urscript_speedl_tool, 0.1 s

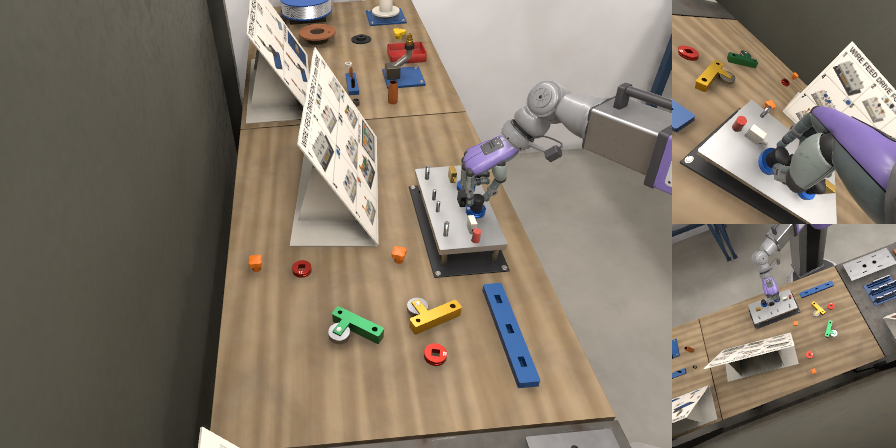R 257 723 875, -1 100 0, -100 -1 -8, 4, tips 10 30 122, 20 64 123, 6 34 81, -8 30 75, -18 32 65. Base. Camera 834, -3 67 75, 100 5 0

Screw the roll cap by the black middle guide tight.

speedl(in_tool([0.000, 0.000, 0.000, 0.00, 0.00, 0.00]), a=5)
rq_move(255)
set_thumb([0.009, 0.004, -0.003])
set_index([0.000, 0.000, 0.000])
set_middle([0.000, 0.000, 0.000])
set_ring([0.000, 0.000, 0.000])
set_little([0.000, 0.000, 0.000])
set_base([0.000, 0.000, 0.00])
